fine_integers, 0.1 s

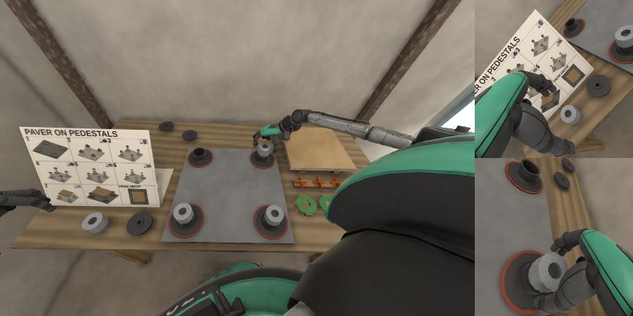R 489 -404 83, 0 -1 -100, 86 51 0, 76, tips 15 1 124, 24 93 125, 6 93 125, -10 40 66, -22 40 59. L 401 298 232, 0 0 -100, -71 70 0, 84, tips 15 2 124, 23 -96 126, 6 -96 125, -10 -40 66, -21 -39 59. Base. Head -28 45. Camera 98 -38 585, 58 -33 -74, -47 -88 3
48944,-40394,8312,15478,27328,-88,7620,1547,139,12448,2373,9253,12535,599,9265,12545,-1017,4026,6576,-2169,3958,5922,40056,29796,23174,-12133,28975,-69,8360,1535,241,12449,2339,-9600,12551,603,-9638,12507,-976,-3981,6604,-2121,-3900,5924,0,0,0,-4872,7851

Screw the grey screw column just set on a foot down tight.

48962,-40383,8280,11395,29262,50,7589,1522,70,12450,2373,9235,12537,636,9307,12544,-1019,4018,6576,-2157,3959,5929,40055,29802,23167,-12134,28977,-67,8398,1540,283,12437,2333,-9592,12554,607,-9655,12508,-980,-3980,6614,-2104,-3903,5931,-5,5,0,-4864,7851
